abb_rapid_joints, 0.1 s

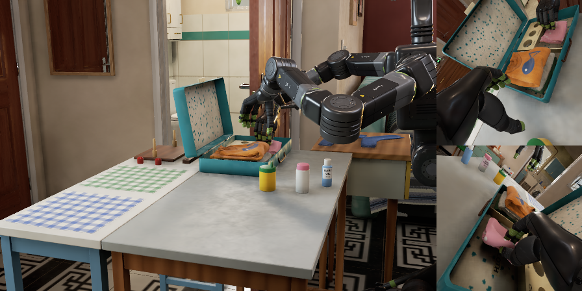R joints 95 38 -124 62 -6 58 74, 550 -174 47, 1 33 -94, 1 94 33, 6, tips 19 36 124, 21 58 125, 5 56 125, -13 51 122, -28 53 109. L joints 65 57 -50 115 73 -69 12, 486 191 179, 6 -5 -100, -77 63 -8, 82, tips 15 2 124, 21 -95 125, 4 -95 125, -13 -96 122, -28 -97 106. Torso joints 249. Base. Camera 93 1668 460, 33 -92 -22, -94 -34 -2
T_ROB_R: MoveAbsJ [95.3,37.6,-124.1,62.2,-6.1,58.2,74.0], vmax, fine, tool0;
T_ROB_R: g_MoveTo 6.2;
T_ROB_R: Set_thumb [18.6,35.9,124.4];
T_ROB_R: Set_index [21.1,57.9,125.5];
T_ROB_R: Set_middle [4.5,56.3,124.5];
T_ROB_R: Set_ring [-12.9,51.4,121.9];
T_ROB_R: Set_little [-28.1,53.4,109.4];
T_ROB_L: MoveAbsJ [65.4,56.7,-49.7,115.0,73.1,-69.2,11.9], vmax, fine, tool0;
T_ROB_L: g_MoveTo 82.2;
T_ROB_L: Set_thumb [14.5,1.9,124.2];
T_ROB_L: Set_index [21.5,-95.5,125.4];
T_ROB_L: Set_middle [3.6,-95.2,125.4];
T_ROB_L: Set_ring [-12.7,-96.0,122.0];
T_ROB_L: Set_little [-27.8,-97.2,106.1];
Set_torso [249.4];
Set_base [0.0,0.0,0.0];

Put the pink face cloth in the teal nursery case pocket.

T_ROB_R: MoveAbsJ [95.7,37.1,-125.1,62.2,-7.0,57.4,74.6], vmax, fine, tool0;
T_ROB_R: g_MoveTo 0.0;
T_ROB_R: Set_thumb [16.0,48.1,120.3];
T_ROB_R: Set_index [20.2,50.8,123.7];
T_ROB_R: Set_middle [4.6,54.1,123.5];
T_ROB_R: Set_ring [-12.8,51.6,121.6];
T_ROB_R: Set_little [-27.9,54.3,109.4];
T_ROB_L: MoveAbsJ [65.5,56.7,-49.7,115.0,73.2,-69.3,12.0], vmax, fine, tool0;
T_ROB_L: g_MoveTo 82.0;
T_ROB_L: Set_thumb [14.6,1.4,124.2];
T_ROB_L: Set_index [21.4,-95.0,125.4];
T_ROB_L: Set_middle [3.6,-95.4,125.4];
T_ROB_L: Set_ring [-12.6,-95.9,121.9];
T_ROB_L: Set_little [-27.9,-97.4,106.2];
Set_base [-0.2,-0.1,0.0];
